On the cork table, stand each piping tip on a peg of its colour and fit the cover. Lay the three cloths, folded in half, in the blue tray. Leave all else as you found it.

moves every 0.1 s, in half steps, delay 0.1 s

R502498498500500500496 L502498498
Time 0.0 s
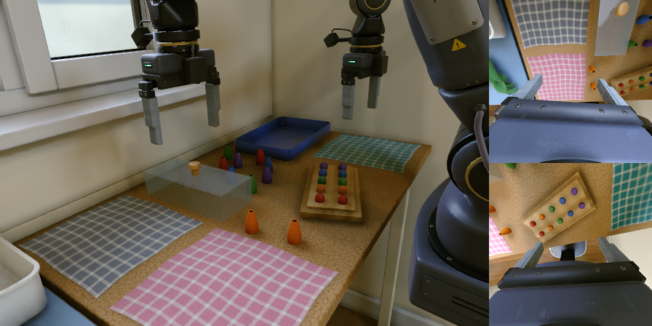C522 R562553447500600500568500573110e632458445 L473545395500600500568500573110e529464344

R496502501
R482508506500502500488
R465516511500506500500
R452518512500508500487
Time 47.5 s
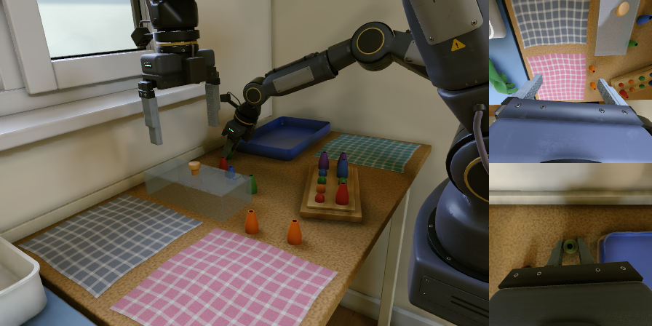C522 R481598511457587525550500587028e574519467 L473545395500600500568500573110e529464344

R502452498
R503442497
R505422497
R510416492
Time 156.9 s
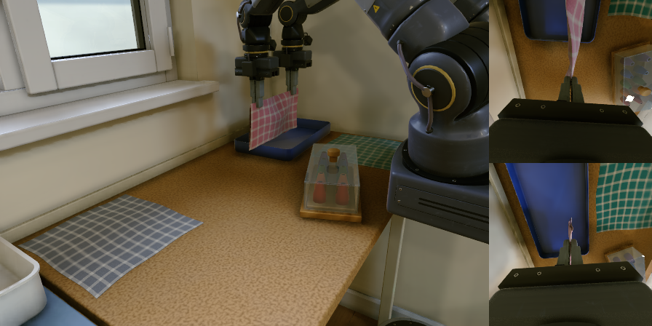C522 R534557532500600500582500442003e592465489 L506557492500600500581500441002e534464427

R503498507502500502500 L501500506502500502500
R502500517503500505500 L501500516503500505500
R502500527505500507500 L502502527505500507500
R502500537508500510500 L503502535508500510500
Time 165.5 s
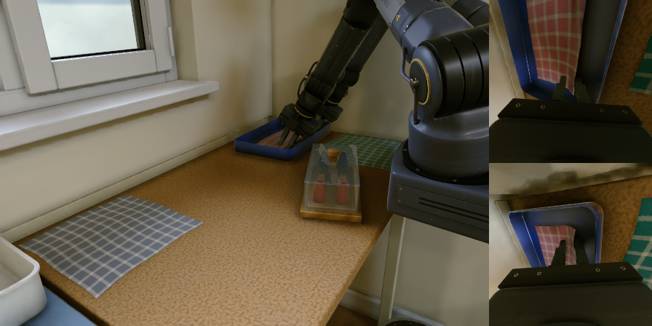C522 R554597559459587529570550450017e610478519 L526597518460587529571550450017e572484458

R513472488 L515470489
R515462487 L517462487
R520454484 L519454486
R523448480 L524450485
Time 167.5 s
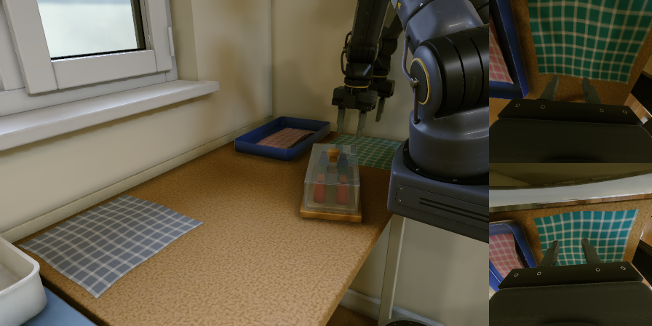C522 R600583535495600503581506442046e621455501 L573583498495600503581506442046e568465444

R529544482 L527546479494500490500
R517550487 L517550485
R508546493500500498500 L508546490500500500500
R501540494 L504542493
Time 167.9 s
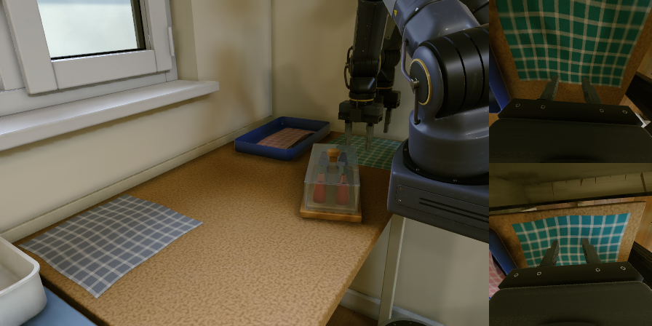C522 R605592532500600500581500442046e618459506 L578593494500600500581500442046e567470448

R499530496 L501532496
R501524496 L498522498
R500512498 L498510500
hold
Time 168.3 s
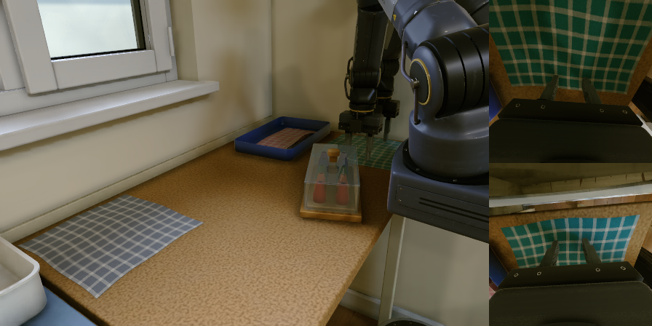C522 R605598532500600500582500442046e615465510 L578599494500600500581500442046e568474452

hold
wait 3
R496504501 L500504498
R493508503 L500510498
R496508501 L498510498
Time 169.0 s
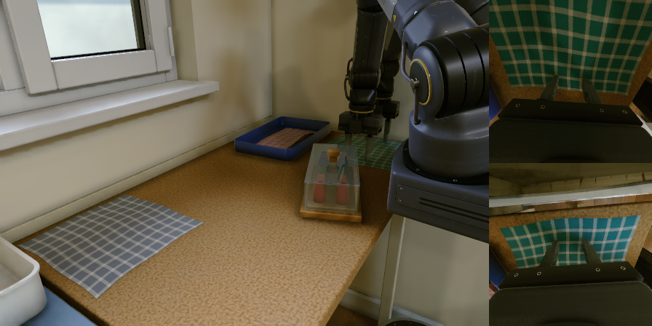C522 R605599532500600500582500442046e614466511 L578599494500600500581500442046e568475452

R498504498 L498506498
R500504498 L498504498
R500504498
R500504498
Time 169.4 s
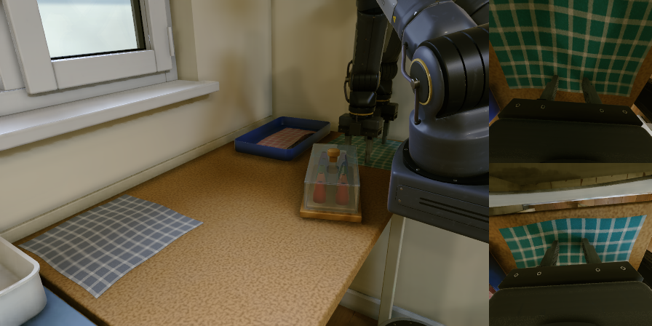C522 R604601532500600500582500442046e613467511 L578601494500600500581500442046e568476453

R500504498500500500493 L498504498500500500493
hold
hold
R500502498500500500504
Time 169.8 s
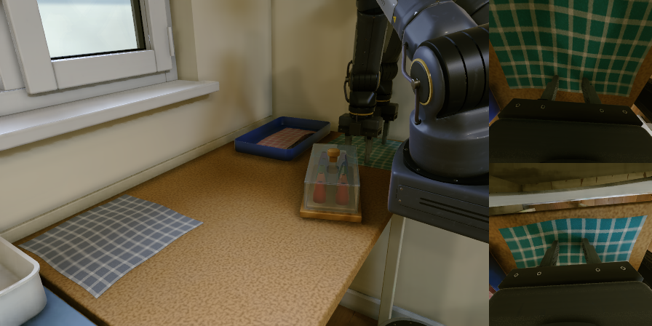C522 R604601532500600500582500442046e613467512 L578601494500600500581500442040e568476453

L501504496
hold
R500502498500500500493 L501504496500500500493
hold
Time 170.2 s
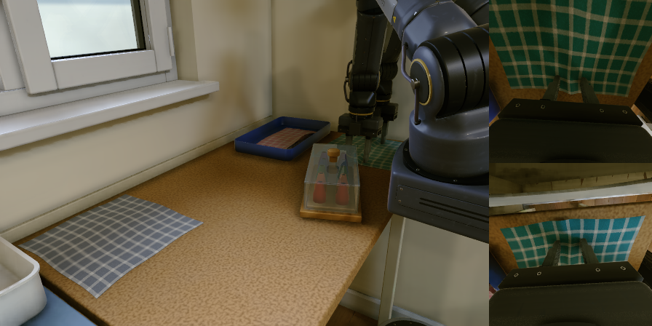C522 R604601533500600500582500442040e614467512 L578601494500600500581500442040e568476453

hold
R500504498500500500504
hold
R502502498
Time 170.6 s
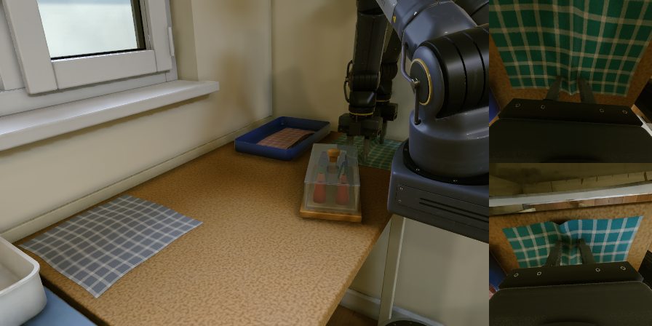C522 R604601533500600500582500442033e614467512 L578601494500600500581500442033e568476453

R502502498500500500493 L501504496500500500493
hold
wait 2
R500504498
hold
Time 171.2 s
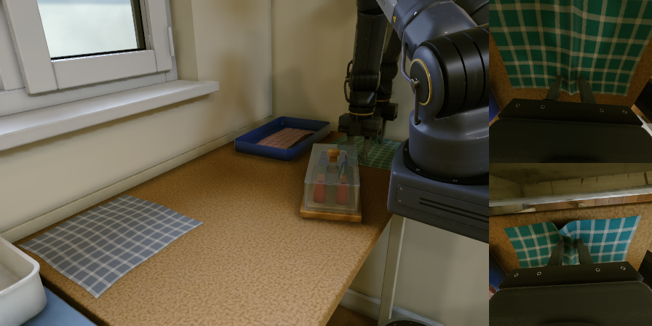C522 R604601533500600500582500442026e614467512 L578601494500600500581500442033e568476453

L501504496500500500504
R500502498
hold
L499506496
R503504497500500500493 L499504496500500500492
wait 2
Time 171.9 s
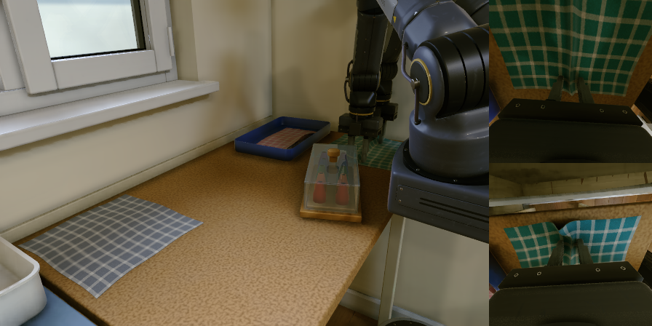C522 R604601533500600500582500442026e614467512 L578601494500600500581500442027e568476453

R500502498500502500504 L499504496500500500504
hold
hold
R500504498500500500493 L501506496500500500493
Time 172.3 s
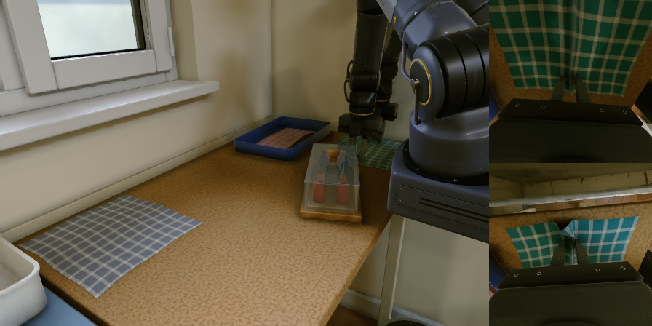C522 R604601533500600500581500442020e614467512 L578601494500600500581500442020e568476453

hold
R500502498 L501504496
L499504496500500500504
R503504497500500500493 L499504496500500500493
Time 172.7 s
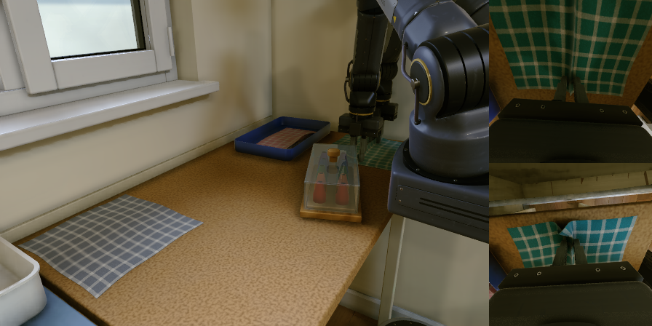C522 R604601533500600499581500442013e614467512 L578601494500600500581500442013e568476453

R503504497500500500493 L499504496500500500493
R501502496 L499504496500500500493
hold
R500504498
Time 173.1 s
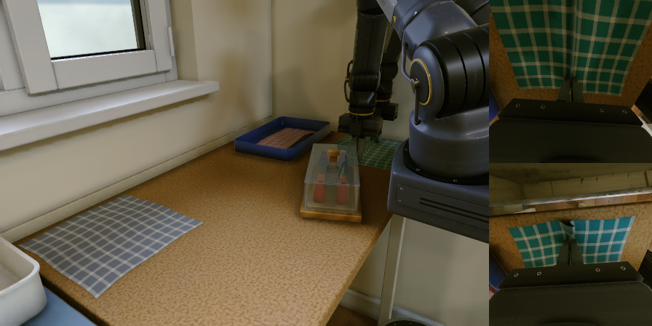C522 R604601533500600500581500442004e614467512 L578601494500600500581500442003e568476453

L501506496
hold
R500502498 L499504496
hold
hold
R500504498
hold
hold
R500502498
L501506496
hold
R500504498 L499504496
hold
hold
R500502498
hold
hold
R500504498
hold
hold
R500502498 L501506496
hold
hold
R500504498 L499504496
hold
hold
R500502498
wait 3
R500504498
hold
L501506496
R500502498
hold
L499504496
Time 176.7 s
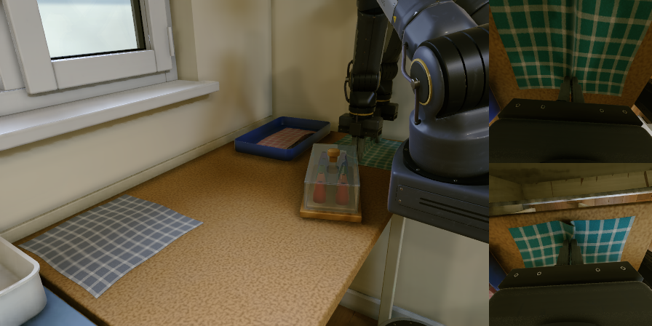C522 R604601533500600499581500442004e614467512 L578601494500600500581501442003e568476453

R500504498
hold
hold
R500502498
hold
hold
R500504498
hold
hold
R500502498 L501506496
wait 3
R500500498 L499500496
R501498496500500500505 L498498498500500500506
R501496496
L500498498
hold
hold
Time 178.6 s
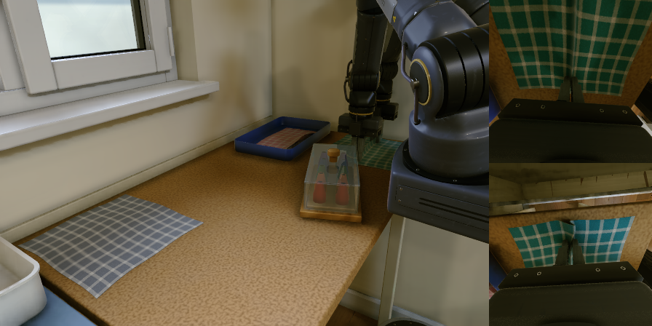C522 R604600533500600499581500442007e614467512 L578601494500600500581500442003e568476453

L500498498500500500497
hold
hold
L500500498500500500506
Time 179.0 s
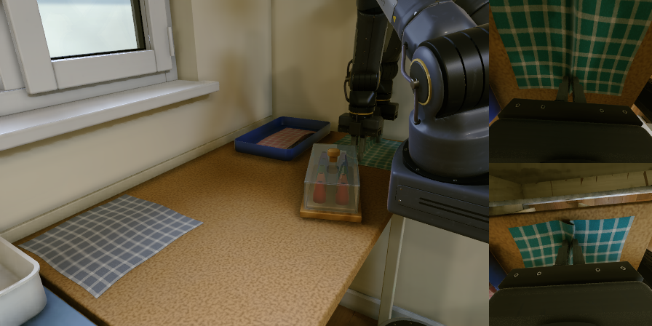C522 R604600532500600499581500442007e614467512 L578600494500600500581500442003e568476453

hold
hold
hold
R500500498502500498495 L500498498500500500495
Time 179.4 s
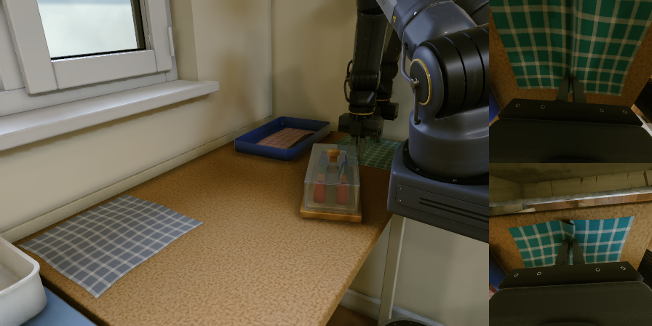C522 R604600532500600499581500442007e614467512 L578601494500600500581500442007e568476453

hold
R500498498500500500500 L500498498500500500492
hold
hold
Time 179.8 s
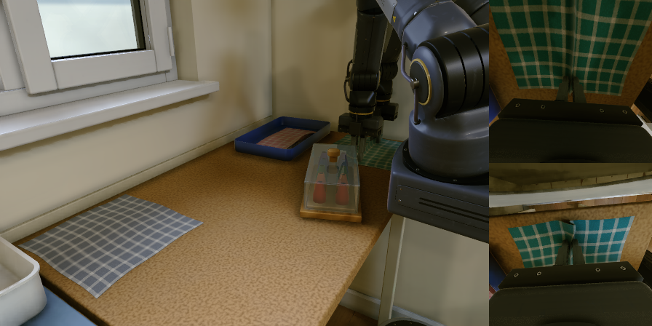C522 R604601532500600500581500442007e614467511 L578600494500600500581500442007e568476453

hold
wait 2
R498490498 L501490496
R498482498 L501480496
R501470496 L501466496
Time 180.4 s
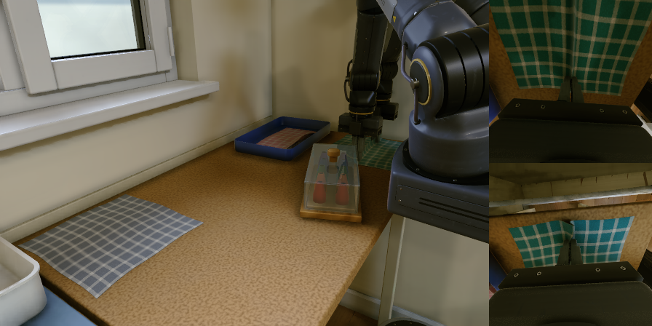C522 R604600533500600500581500442002e614466511 L578600494500600500581500442002e568475452

R503460495 L501458496
R503444497 L501446496
R500434498 L501440496
R500432500 L499434496
